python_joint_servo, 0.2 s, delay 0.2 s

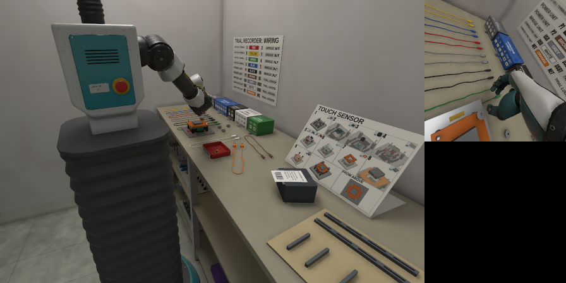R joints 19 40 77 11 -73 47, 478 -592 124, -1 0 -100, 60 -80 0, 31, tips 15 23 124, 24 70 125, 6 70 125, -10 40 66, -21 39 59. Torso joints 458. Base. Camera -815 46 534, 80 -44 -41, -48 -88 -1
arm.servo_j([0.330, 0.701, 1.346, 0.194, -1.277, 0.816])
arm.gripper.move(0.031)
arm.move_thumb(0.015, 0.023, 0.124)
arm.move_index(0.024, 0.070, 0.125)
arm.move_middle(0.006, 0.070, 0.125)
arm.move_ring(-0.010, 0.040, 0.066)
arm.move_little(-0.021, 0.039, 0.059)
torso.move(0.458)
base.move(0.000, 0.000, 0.000)

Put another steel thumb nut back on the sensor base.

arm.servo_j([0.317, 0.728, 1.350, 0.262, -1.232, 0.750])
arm.gripper.move(0.032)
arm.move_thumb(0.014, 0.024, 0.125)
arm.move_index(0.024, 0.070, 0.126)
arm.move_middle(0.006, 0.070, 0.126)
